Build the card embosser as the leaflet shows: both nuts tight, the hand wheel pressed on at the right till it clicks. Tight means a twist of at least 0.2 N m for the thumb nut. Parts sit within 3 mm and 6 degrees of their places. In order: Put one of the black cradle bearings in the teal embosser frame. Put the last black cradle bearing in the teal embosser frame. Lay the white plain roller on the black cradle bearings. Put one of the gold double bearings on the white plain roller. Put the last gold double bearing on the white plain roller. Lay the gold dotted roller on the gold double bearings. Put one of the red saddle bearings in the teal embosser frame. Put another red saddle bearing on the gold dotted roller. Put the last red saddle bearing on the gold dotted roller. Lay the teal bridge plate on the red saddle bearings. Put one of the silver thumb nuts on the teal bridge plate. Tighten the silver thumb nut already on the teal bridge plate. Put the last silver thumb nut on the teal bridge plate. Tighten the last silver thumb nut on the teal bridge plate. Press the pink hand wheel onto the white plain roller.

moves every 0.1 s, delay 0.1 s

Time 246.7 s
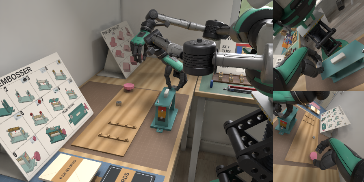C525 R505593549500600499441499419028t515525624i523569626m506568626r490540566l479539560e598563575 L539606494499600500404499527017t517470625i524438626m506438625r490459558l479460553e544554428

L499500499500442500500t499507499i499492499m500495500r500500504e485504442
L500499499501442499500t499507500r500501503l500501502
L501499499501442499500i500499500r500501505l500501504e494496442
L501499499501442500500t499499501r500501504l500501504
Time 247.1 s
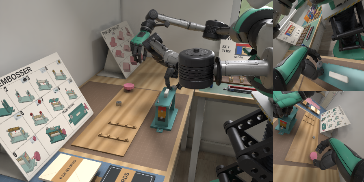C525 R505593549500600499441499419028t515525624i523569626m506568626r490540566l479539560e598563575 L539606494499600499412499453031t515477624i524430625m506432625r490459561l479460555e538555407

L501499499501442500500t500497500e501476455
L501499500501446500500m500499501r500500502e503464467
L501499500501453499500
L501499500501459500500e505458493
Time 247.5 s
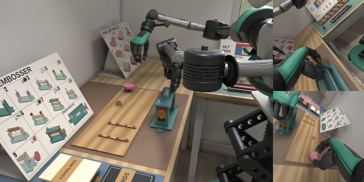C525 R505593549500600499441499419028t515525624i523569626m506568626r490540566l479539560e598562575 L540606494500600499479499402030t515476624i524431625m506431625r490460566l479461559e539543388

L501500499501461500500e504471499
L501500499500460500500e500497501
L501501500500458500500e496521504
L499500501500453500500
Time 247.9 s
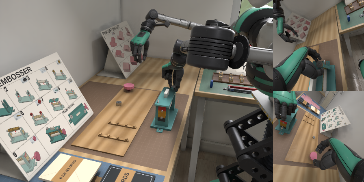C525 R505593549500600499441499419028t515525624i523569626m506568626r490540566l479539560e598562575 L540606494501600499526499403030t515475624i524431625m506431626r490460566l479461559e539536388

L499499501500447501500
L500500501500443501500
L500500500499442501500e500503549
L500500500499442500500
